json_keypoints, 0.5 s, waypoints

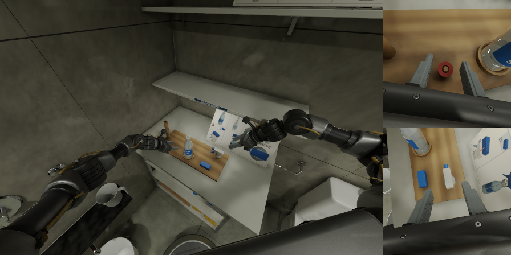R 512 -317 1061, 43 44 -79, 72 -70 0, 50. L 678 -5 904, 32 -67 -67, -90 -43 0, 47. Base. Head -11 44. Camera 131 -17 1590, 71 -14 -69, -19 -98 0
{"right": {"points": [460.3, -370.3, 1155.2, 487.2, -293.0, 1060.9, 537.1, -341.3, 1061.1]}, "left": {"points": [639.7, 75.1, 984.6, 647.8, -19.8, 904.3, 707.9, 9.0, 904.1]}, "base": [0.0, 0.0, 0.000], "head": [-0.196, 0.768]}

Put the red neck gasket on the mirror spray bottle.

{"right": {"points": [460.1, -369.4, 1155.0, 486.9, -292.0, 1060.6, 536.9, -340.4, 1060.8]}, "left": {"points": [640.2, 73.6, 979.0, 648.5, -21.2, 898.6, 708.6, 7.7, 898.5]}, "base": [0.1, 0.0, 0.000], "head": [-0.193, 0.766]}
